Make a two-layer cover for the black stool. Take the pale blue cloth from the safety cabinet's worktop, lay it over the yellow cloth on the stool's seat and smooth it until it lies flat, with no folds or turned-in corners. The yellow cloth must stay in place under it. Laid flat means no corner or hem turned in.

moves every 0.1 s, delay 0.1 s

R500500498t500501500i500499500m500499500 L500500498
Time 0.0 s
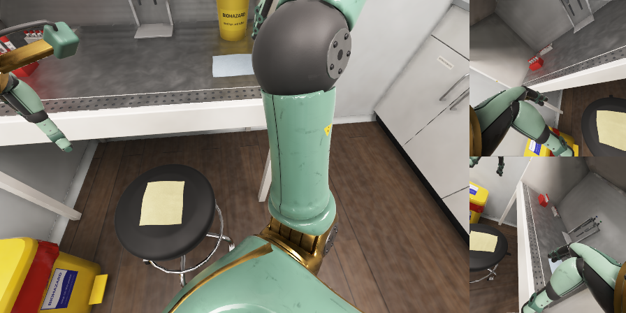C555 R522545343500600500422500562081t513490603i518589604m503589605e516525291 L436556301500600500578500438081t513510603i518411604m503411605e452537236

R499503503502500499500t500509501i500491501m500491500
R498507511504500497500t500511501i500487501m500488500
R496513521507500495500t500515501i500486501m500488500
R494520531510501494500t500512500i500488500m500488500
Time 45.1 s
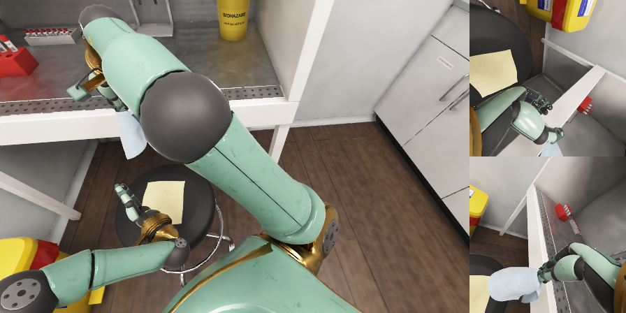C555 R437579335502600502417500556000t515535606i518546607m504538606e493534282 L437610304443444560545417466036t513485604i518436606m504436605e442580249

R476511485499496502500e492509509 L503507515505500506500e509524503
R476509485499496501500t499513496e491510509 L503506515505500506500e510523502
R478509486499497501500t499515495i499490496m500497498e490511508 L503506515505500506500e511523501
R483508488499498501500t499516495i498489496e491511507 L502504512504500505500e510519500
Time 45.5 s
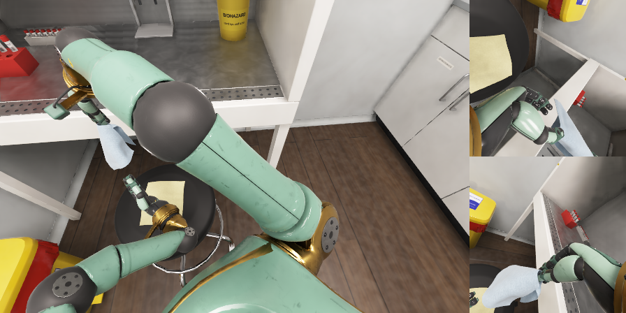C555 R426584330501600501414500552000t515535606i519546606m504538606e490538284 L438613311448434554553425460036t513485604i518436606m504436605e447590251

R488505491t499518494i498488495m500496497e493509506 L501503508502500504500e508513500
R494502494500499501500t499513496i498491497m500498498 L501501503501500502500e504507500
hold
hold
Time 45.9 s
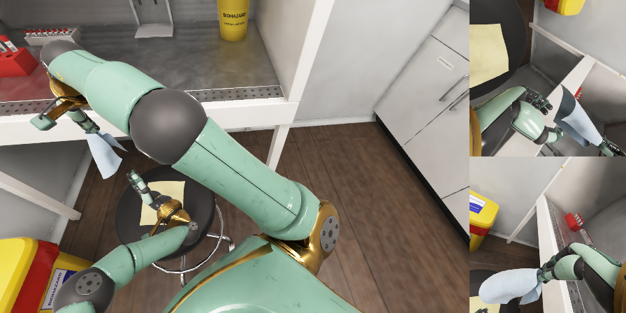C555 R423585327500600500414500551000t514536606i518546606m504538605e489539285 L439614314450431553555428458036t513485604i518436606m504436605e449593251

hold
hold
hold
hold
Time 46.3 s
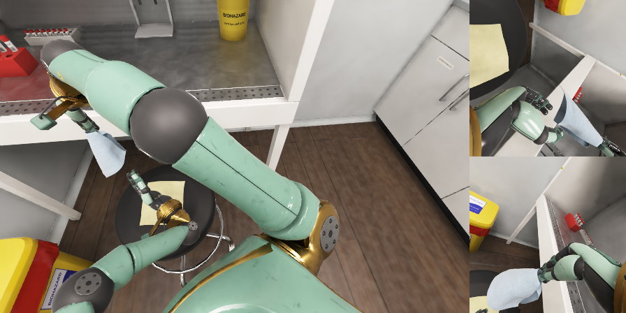C555 R423585327500600500414500551000t514536606i518546607m504538605e489539285 L439614314450431553555428458036t513485604i518436606m504436605e449593251

hold
hold
hold
hold
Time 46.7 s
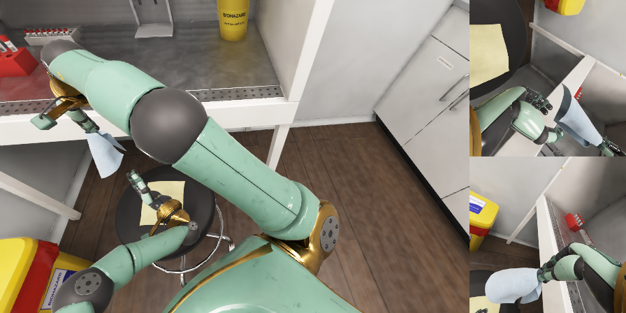C555 R423585327500600500414500551000t514536606i518546607m504538605e489539285 L438614314450431553555428458036t513485604i518436606m504436605e449593251

hold
hold
hold
hold
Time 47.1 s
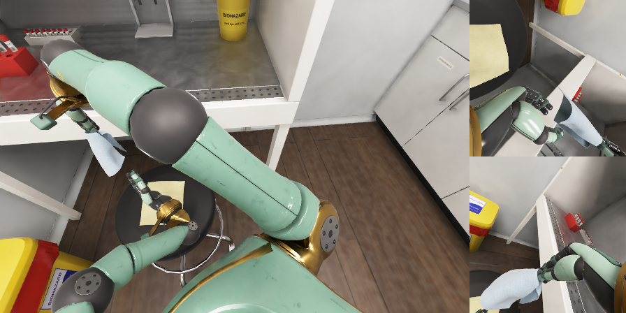C555 R423585327500600500414500551000t514536606i518546607m504538605e489539285 L438614314450431553555428458036t513485604i518436606m504436605e449593251

hold
hold
hold
hold
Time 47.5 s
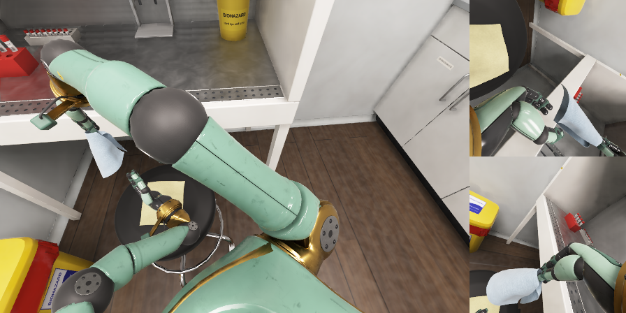C555 R423585327500600500414500551000t514536606i518546607m504538605e489539285 L439614314450431553555428458036t513485604i518436606m504436605e449593251

hold
hold
hold
hold
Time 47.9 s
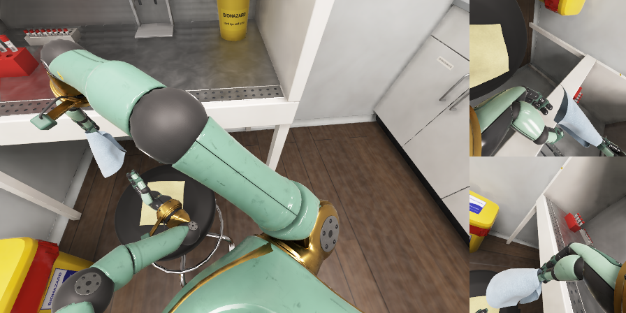C555 R423585327500600500414500551000t514536606i518546607m504538605e489539285 L439614314450431553555428458036t513485604i518436606m504436605e449593251

hold
hold
hold
hold
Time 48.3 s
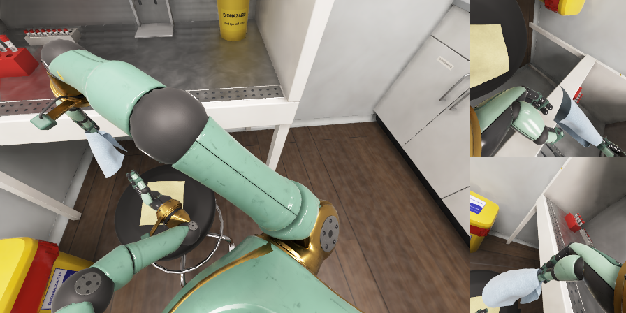C555 R423585327500600500414500551000t514536606i518546607m504538605e489539285 L439614314450431553555428458036t513485604i518436606m504436605e449593251

hold
hold
hold
hold
hold
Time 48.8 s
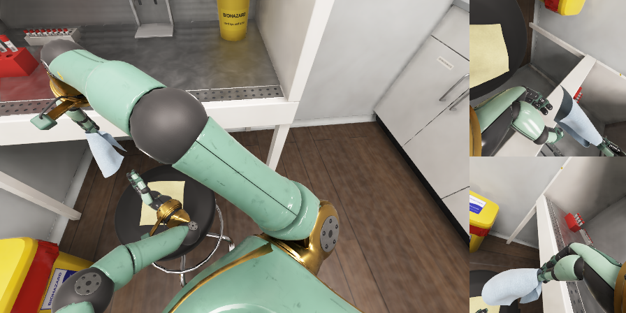C555 R423585327500600500414500551000t514536606i518546607m504538605e489539285 L439614314450431553555428458036t513485604i518436606m504436605e449593251

hold
hold
hold
hold
hold
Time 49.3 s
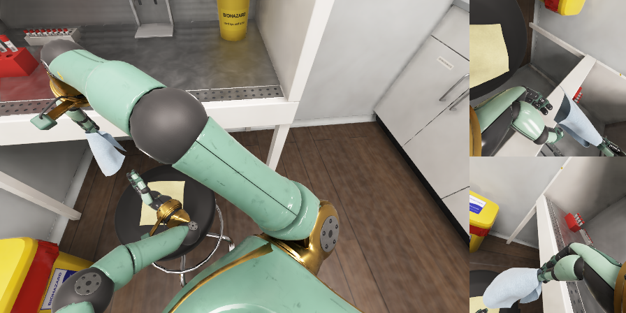C555 R423585327500600500414500551000t514536606i518546607m504538605e489539285 L439614314450431553555428458036t513485604i518436606m504436605e449593251

hold
hold
hold
hold
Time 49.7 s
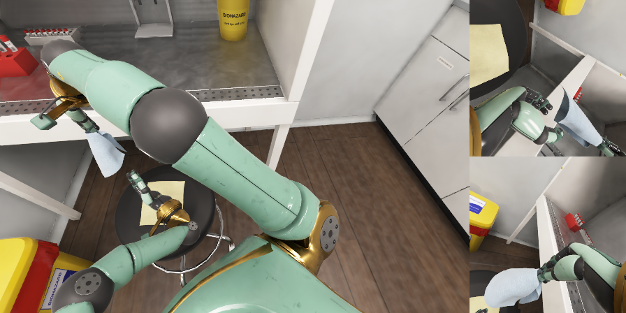C555 R423585327500600500414500551000t514536606i518546607m504538605e489539285 L439614314450431553555428458036t513485604i518436606m504436605e449593251

hold
hold
hold
hold
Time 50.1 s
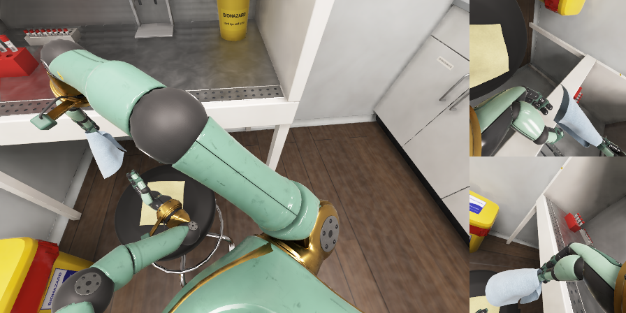C555 R423585327500600500414500551000t514536606i518546607m504538605e489539285 L439614314450431553555428458036t513485604i518436606m504436605e449593251

L496497503499500500500
L493494508499501500500e495502497
L491492510499501501500e493504495
L490492510498501501500e494503496
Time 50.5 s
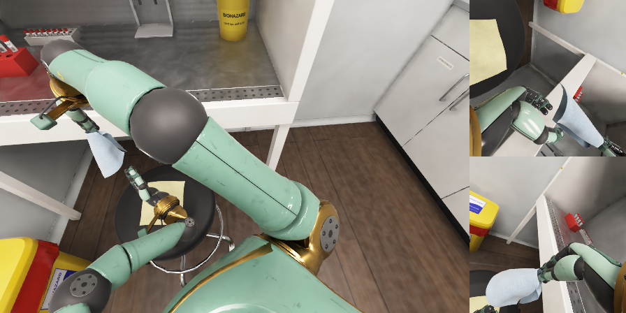C555 R423585327500600500414500551000t514536606i518546607m504538605e489539285 L436612317451432554555428459036t513485604i518436606m504436605e447594250

L491491510e495501496
L491490509499501500500e496501498
L493489508e497498499
L495490506
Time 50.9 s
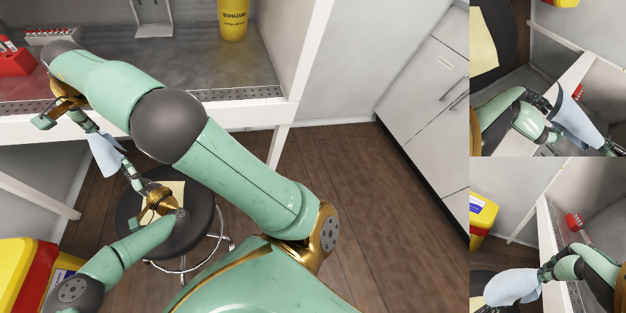C555 R423585327500600500414500551000t514536606i518546607m504538605e489539285 L432607322452433556555427460036t513485604i518436606m504436605e446593249

L497494502
hold
hold
hold
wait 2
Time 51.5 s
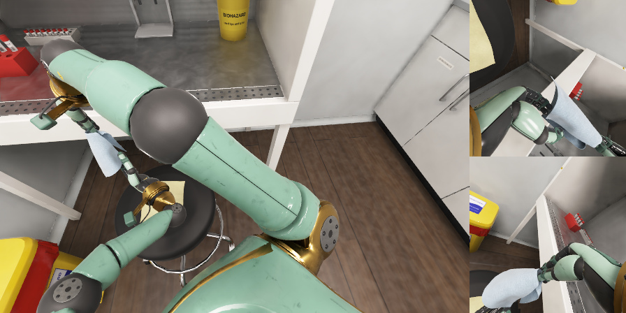C555 R423585327500600500414500551000t514536606i518546607m504538605e489539285 L431606323452433556555427460036t513485604i518436606m504436605e446593249

hold
hold
hold
hold
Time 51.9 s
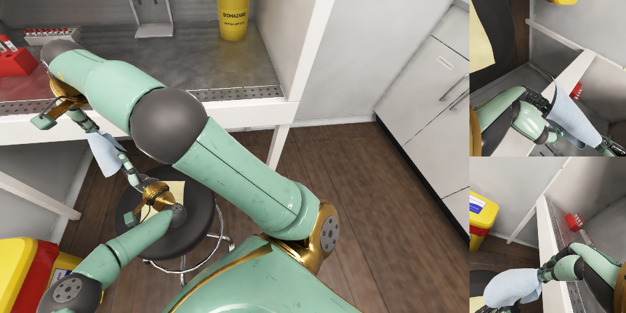C555 R423585327500600500414500551000t514536606i518546607m504538605e489539285 L431606323452433556555427460036t513485604i518436606m504436605e446593249

hold
hold
hold
hold
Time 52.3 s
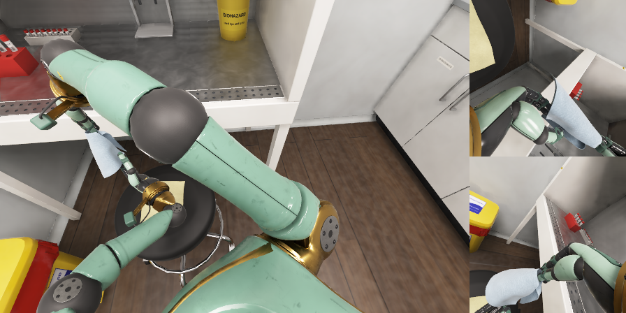C555 R423585327500600500414500551000t514536606i518546607m504538605e489539285 L431606323452433556555427460036t513485604i518436606m504436605e446593249

Lt500497500i500503500m500503500
Lt500495500i500506500m500505500
Lm500505500
Lt500495500i500506500m500505500
Lt500496500i500506500m500505500
Lt500496500i500506500m500505500
